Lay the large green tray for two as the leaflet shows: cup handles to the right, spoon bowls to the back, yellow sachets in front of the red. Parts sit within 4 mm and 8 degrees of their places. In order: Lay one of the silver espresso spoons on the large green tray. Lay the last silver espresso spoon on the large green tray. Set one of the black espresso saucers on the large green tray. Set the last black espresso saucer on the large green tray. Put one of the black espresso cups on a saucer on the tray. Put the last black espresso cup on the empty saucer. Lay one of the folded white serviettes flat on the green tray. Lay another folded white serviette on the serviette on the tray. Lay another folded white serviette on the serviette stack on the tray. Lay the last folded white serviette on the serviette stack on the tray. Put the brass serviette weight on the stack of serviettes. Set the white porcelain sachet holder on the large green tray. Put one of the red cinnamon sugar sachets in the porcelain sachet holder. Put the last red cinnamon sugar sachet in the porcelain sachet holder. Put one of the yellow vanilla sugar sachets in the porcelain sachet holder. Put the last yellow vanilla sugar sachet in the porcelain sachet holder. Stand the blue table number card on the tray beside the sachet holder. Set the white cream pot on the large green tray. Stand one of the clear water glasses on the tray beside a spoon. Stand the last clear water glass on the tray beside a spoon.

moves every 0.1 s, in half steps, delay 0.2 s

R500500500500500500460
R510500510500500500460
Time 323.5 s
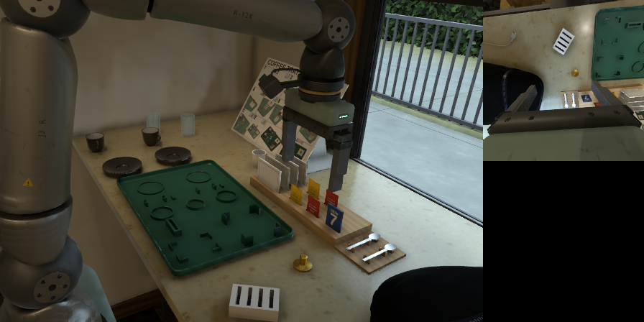C525 R532577400501600500448501585110e445510377

R525502523500500500460
R547502543500498500460
R568500562500498500461
R582500573
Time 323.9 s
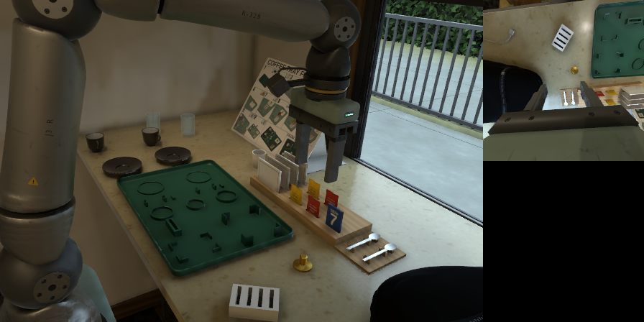C525 R535577403501600500447501585049e447510379

R586502575500498500500
R585516574
R579540573
R568566565501498499500
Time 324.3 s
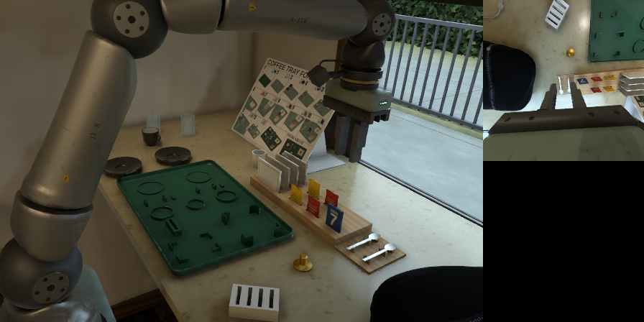C525 R556578421500600499446501584026e470521395

R556588549
R540602536
R528610523
R520612514
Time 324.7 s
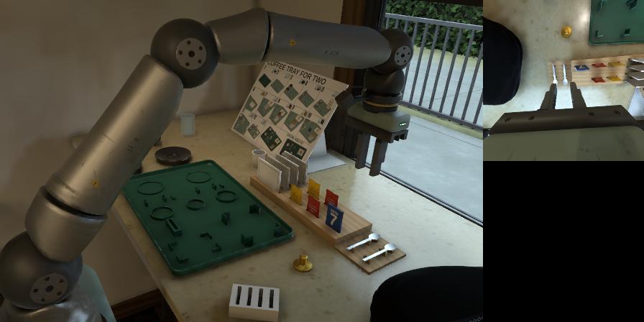C525 R567594432500600500445500584026e481530402

R514614509
R507608507
R503592503e514524520
R500568500
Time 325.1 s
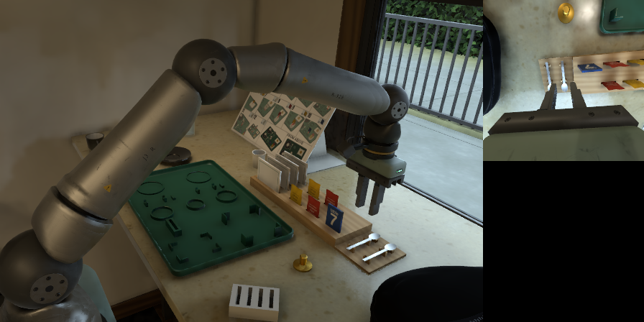C525 R571619435500600500445500584026e488538407

R500546500
R501524499
R501508499
hold
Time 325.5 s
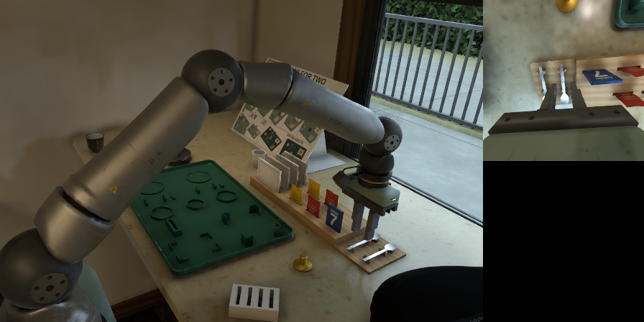C525 R572633435500600500445500584026e491543410

hold
R500502500
R500510500499498499500
R499518501
R500524503
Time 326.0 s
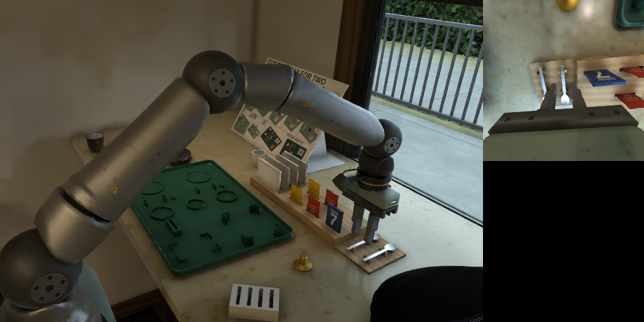C525 R572634435501600500445501583026e491543410

R501524501
R500518500
R500508500500500500480
R500502500
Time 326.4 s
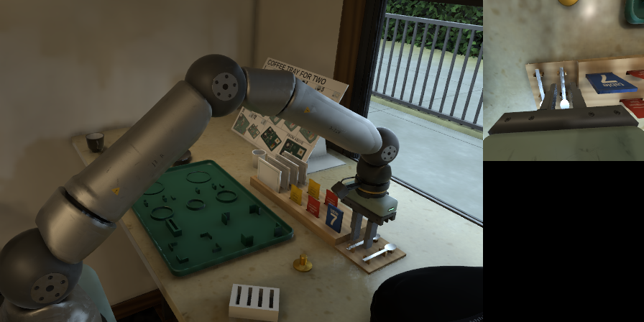C525 R572638436501600499445501583026e492544411

hold
hold
R500498500
R500482500500500500497
R500460500500500500504
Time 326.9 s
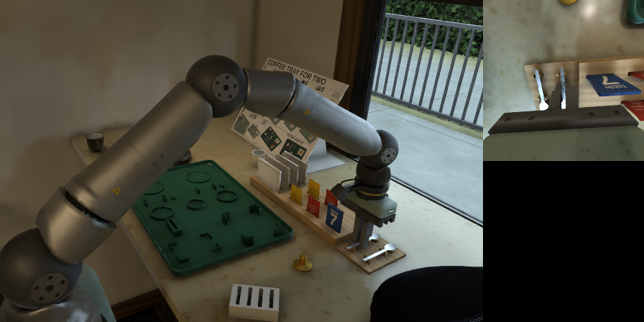C525 R572639436501600499445501583006e492545411

R497430503
R491412508
R477412517
R459426526
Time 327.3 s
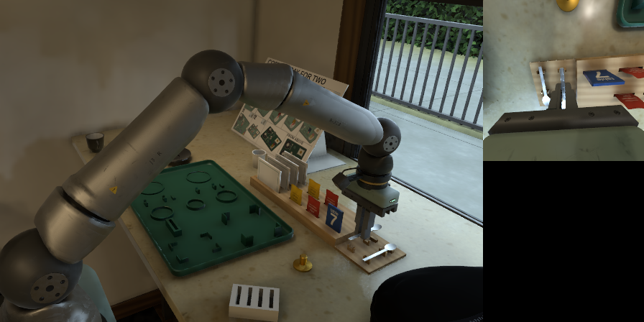C525 R571627436501600499445501583006e488540409

R439456540
R420484552499502501500
R406498561
R396498565501502501500
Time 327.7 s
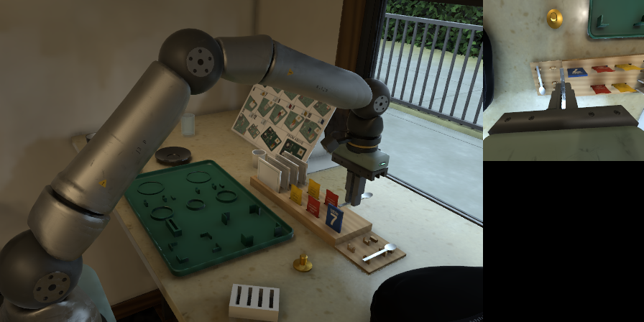C525 R563615442502600500445501583006e481534409

R394498566
R397498566500502500500
R397500569
R393500570
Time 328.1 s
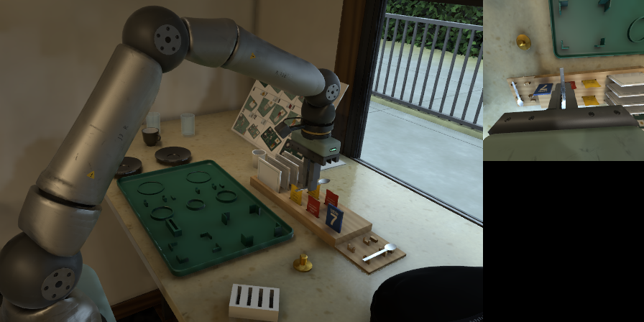C525 R538614458501600500446501584006e464525411

R394498569501502501500e447490515
R396498568
R396498568500502500500
R397502569
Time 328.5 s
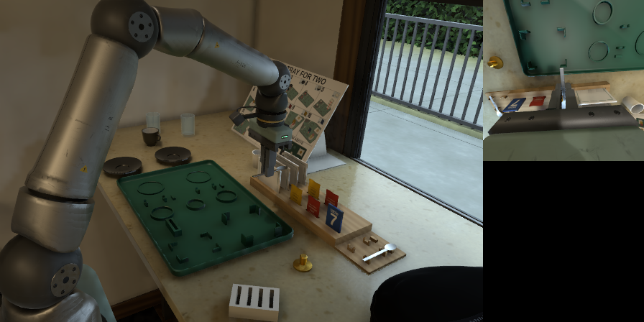C525 R514614473501600500447501585006e453523414

R404504565
R417508555
R433530543501502501500
R451558533
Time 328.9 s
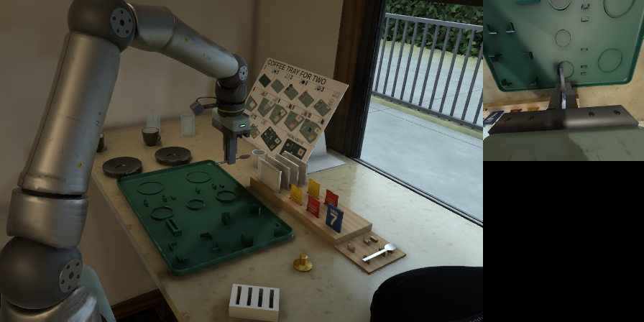C525 R495614486501600500448501585006e446523417

R471578519
R484582510500500500500
R494564506
R500542503
